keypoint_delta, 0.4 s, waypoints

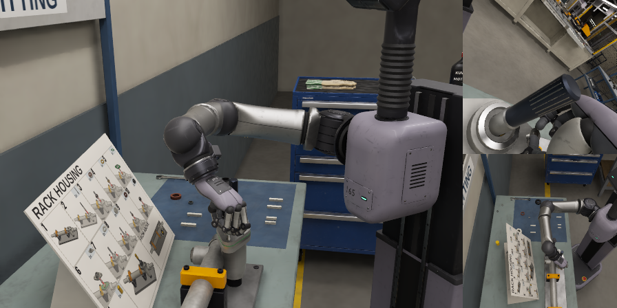R -7 425 808, 0 100 0, 77 0 -64, 4, tips 15 26 91, 16 49 91, 5 38 55, -8 36 48. Base. Camera 572, 0 31 95, 100 1 0

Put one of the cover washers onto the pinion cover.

R499506501504499497497499503t500504498i501496498m500500500r500500500 B500500500
